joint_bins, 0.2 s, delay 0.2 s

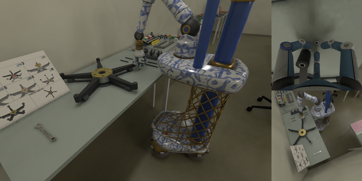R joints 6 42 11 125 -29 16 -112, 421 25 812, 0 0 -100, -80 60 0, 25, tips 0 -20 133, 17 10 133, -18 10 132. Torso joints 577. Base. Camera -193 917 1296, 50 -66 -56, -81 -58 -3

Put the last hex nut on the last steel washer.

121 135 121 127 131 121 139 44 128 128 128 128 128 128 128 128 128 128 128 128 128
